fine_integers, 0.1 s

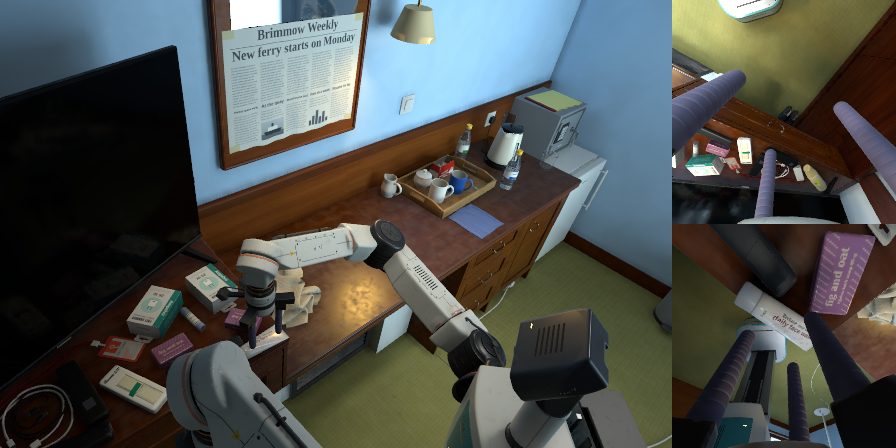R 605 -249 304, 0 0 -100, 70 -71 0, 69. L 574 148 481, 0 0 -100, 0 100 0, 116. Camera 453 425 1205, 0 -78 -62, -99 -7 9
60529,-24947,30389,-29059,-11909,-5,6855,57413,14810,48113,2,-31400,-9,11600

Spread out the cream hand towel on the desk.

58510,-29067,32209,-29067,-11889,32,6856,57387,14802,48124,4,-31414,-9,11600
